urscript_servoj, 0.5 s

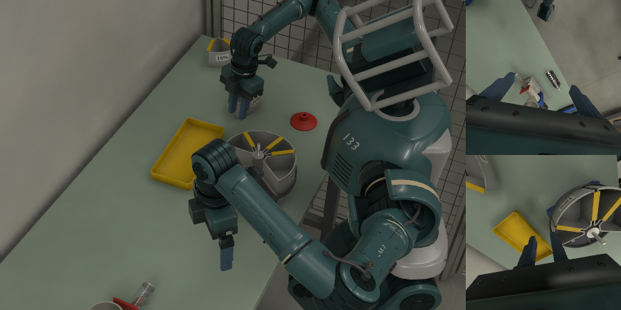R joints 108 76 -101 130 97 -84 9, 353 -273 162, 10 10 -99, -70 71 0, 27. L joints 131 58 -100 99 -64 110 -116, 401 299 347, 0 0 -100, -33 94 0, 110. Torso joints 401. Base. Camera 380 1124 1390, -1 -71 -71, -100 0 1
servoj([1.8893, 1.3304, -1.7575, 2.2753, 1.6868, -1.4706, 0.1638]) # right
rq_move(191) # right
servoj([2.2832, 1.0093, -1.7474, 1.7356, -1.1155, 1.9260, -2.0260]) # left
rq_move(0) # left
set_torso([0.401])
set_base([0.000, 0.000, 0.0000])

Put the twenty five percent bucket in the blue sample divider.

servoj([1.8069, 1.5762, -1.7689, 2.1562, 1.5433, -1.7548, -0.3259]) # right
